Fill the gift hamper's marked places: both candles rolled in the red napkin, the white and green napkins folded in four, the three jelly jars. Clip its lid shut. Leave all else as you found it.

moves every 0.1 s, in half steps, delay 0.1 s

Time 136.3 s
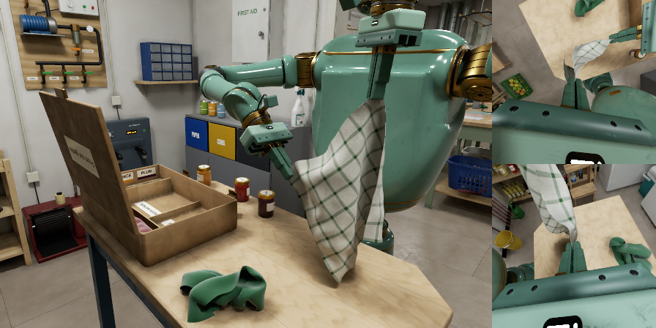C517 R527552413547566442424498435002e476508512 L557510391493600500485499599002e627463364

R493478524514500517500 L509514494498522511500
R495476524514500515500 L511516495498522511500
R497476521512502516500 L511516495498524511500
R497478523512502516500 L511516495498524511500
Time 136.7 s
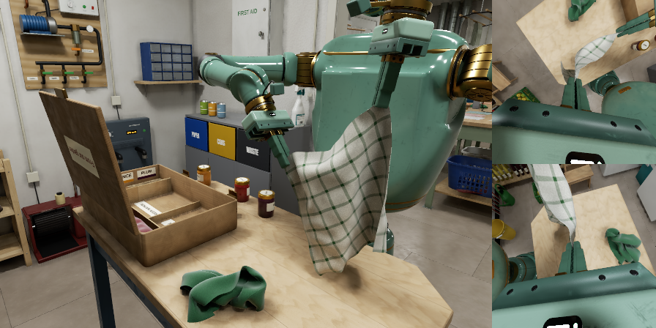C517 R525548417538576448424495436002e475498512 L559513390485599500501500600002e632469361

R497478523512500516500 L511518495498524509500
R499478523514500515500 L509518496498524509500
R499478523514500517500 L508520498498524511500
R501480522512502518500e508450492 L508520500498522511500
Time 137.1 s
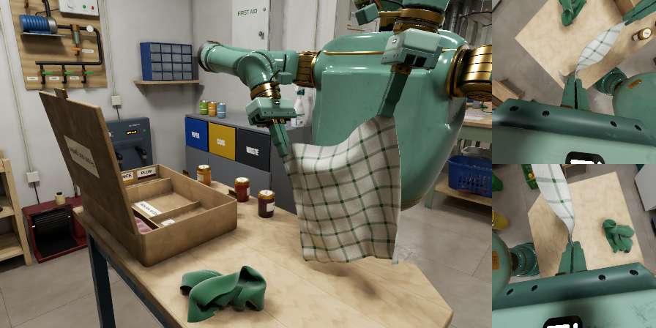C517 R525543422528585455424491436002e476490511 L561517389478598502519502598002e637475359

R502482520512502516500e511452487 L509518502498524511500
R502484520514500515500 L509518502498524511500
R504486520514500515500 L509518502498524511500
R506488519512502516500 L510518506498524511500
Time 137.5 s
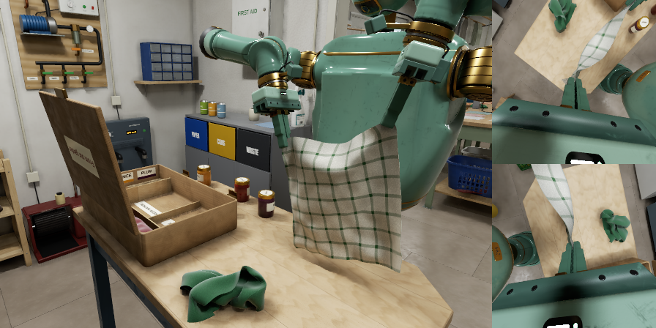C517 R525540426518591462425488435002e478480509 L563521389471596505535506593002e643482357

R506488519512502516500 L510518508498524511500
R509488521512500516500 L510518510498522511500
R509490521512500518500 L513518511498522511500
R511492522512502518500 L515520511498524511500
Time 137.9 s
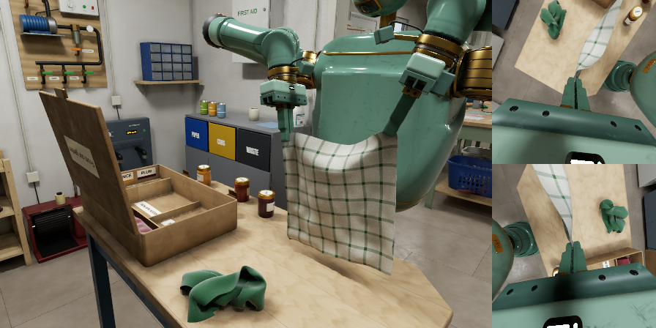C517 R526537431507595470426485435002e481472506 L565525391465593509550510586002e648488357

R513490522514502515500 L515520513498524511500
R513490522514502515500 L516520515498524511500
R513492522512502516500 L518520515498524509500
R513494520509500514500 L518520515498522509500
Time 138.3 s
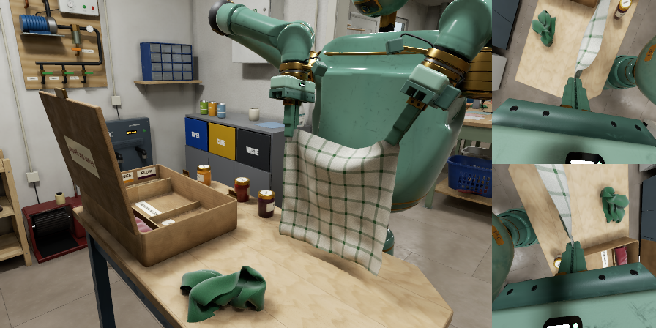C517 R528536435495598479427482435002e486463501 L568530393460591514563516576002e654493358

R512494516509500512500 L515516513500518508500
R511496512508500510500 L511512512499514506500
R508498510506502507500 L508508508499510504500
R504498507503502503500 L505504505498506502500
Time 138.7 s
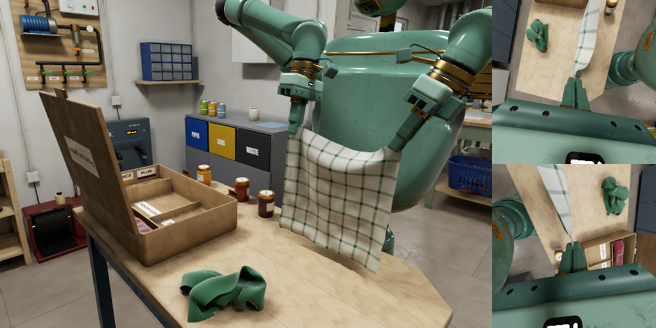C517 R531535438486598485428479433002e491457497 L571533396458589518571520567002e660496359

R501498504502500502500
hold
L500500500
hold
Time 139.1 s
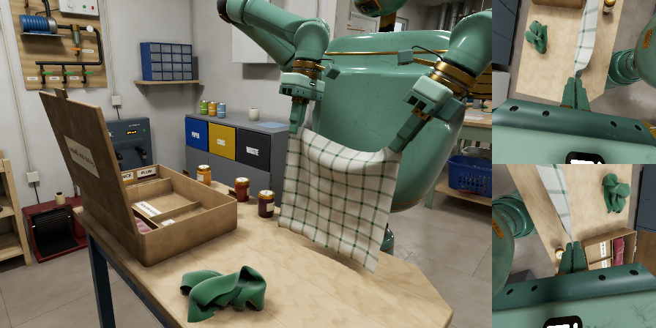C517 R531535439485598486428480434002e493456496 L571533396457588519572521566002e661496360

hold
hold
hold
hold
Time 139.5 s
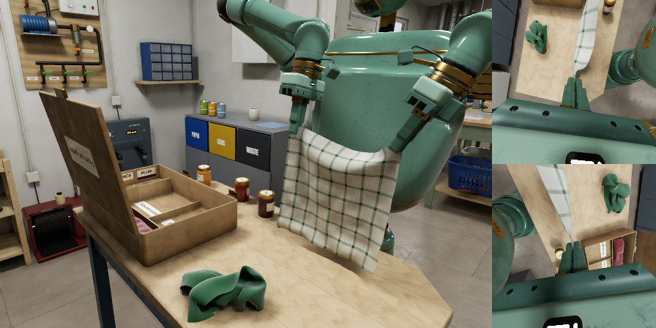C517 R531535439485598486428480434002e493456496 L571534396457589519572521566002e661496360

hold
hold
hold
hold
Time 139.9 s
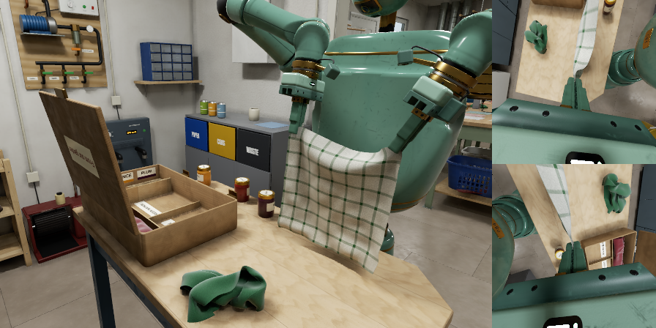C517 R531535439485598486428480434002e493456496 L571534396457589519572521566002e661496360

hold
R500506500 L500506500
R500514498 L500514498500500498500
R497522497 L499522496499500496500
R495526495502500498500 L497526495499500494500
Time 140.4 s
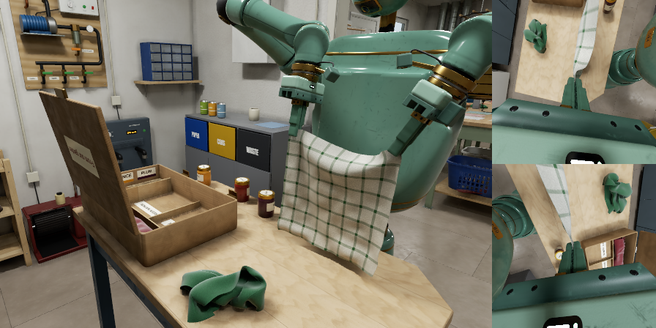C517 R531537438485598486428480433002e492457495 L571536396458589519572520566002e661497359

R492532494 L494530491499498494500
R490534492502500498500 L492530490499498494500
R487530489502500498500 L489528488499498494500
R484524485502500498500 L487526487499500494500
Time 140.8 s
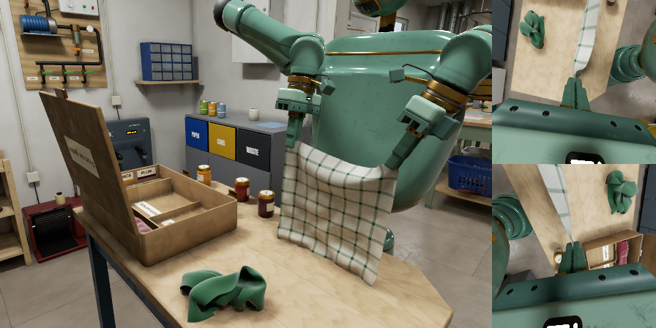C517 R529544437487598488428482433002e491461493 L569542394462591518572517567002e658499359

R482520484502500498500 L482522484501500496500
R478518482502500498500 L479518480
R475516479502500498500 L476516477502500498500
R472516476502500498500 L474516475502500498500
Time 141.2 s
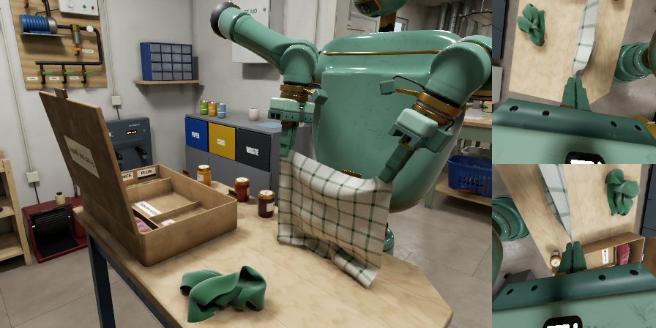C517 R525548433489599489427485433002e489466491 L566547390464592518573515567002e654501357

R472516474502500498500 L472516474503500497500
R472516476502500498500 L472516476
R474518477 L474518477
R475520479500500500500 L475520479500500500500
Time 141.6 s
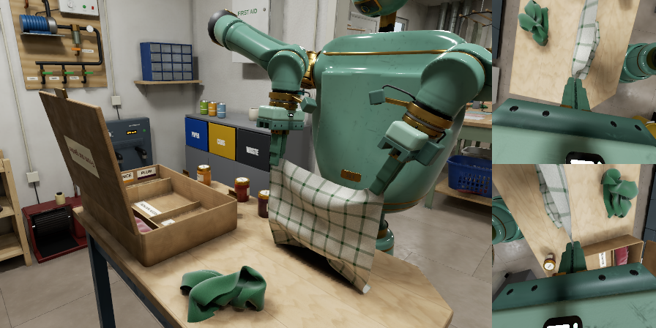C517 R519552427491599491427487433002e487471490 L560550384466592520573512567002e649503356

R477522479500500500500 L477524479
R477524479 L477526479502500498500
R477526479502500500500 L477524479
R477526479 L475524481
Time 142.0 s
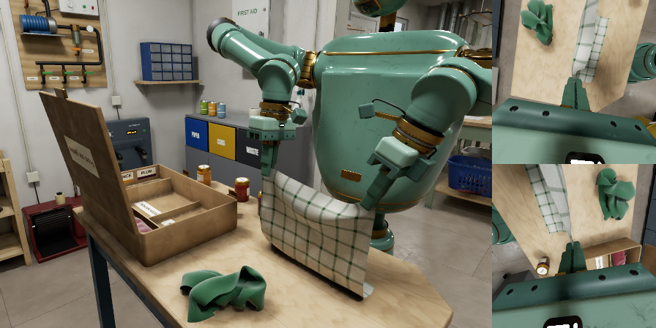C517 R514557423491599492427488433002e486476487 L555555380468592521573510567002e645506356

R477526481 L477526481
R477526481 L477528481
R479526480 L479528480
R479528480 L479526480
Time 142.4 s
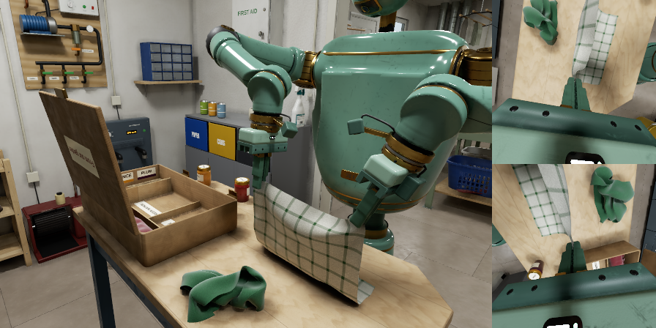C517 R509562418492599493427489433002e486482485 L550561375468592522573510567002e640509356

R479528480498500500500 L479528480
R480528482 L478530482
R480528482 L478530482498500502500
R479528480498500502500 L479528480497500503500
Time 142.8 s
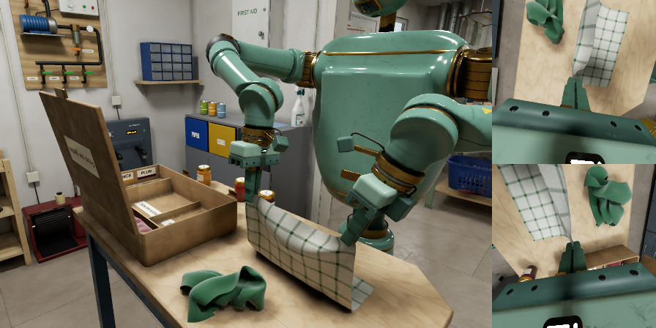C517 R505569414492599492427489433002e486488483 L545568371468592521573510567002e636512356

R479530480497500503500 L479528480
R482530482 L480528482e482510504
R482528484 L482528485498500502500e484508503
R484522485498500502500 L485524487
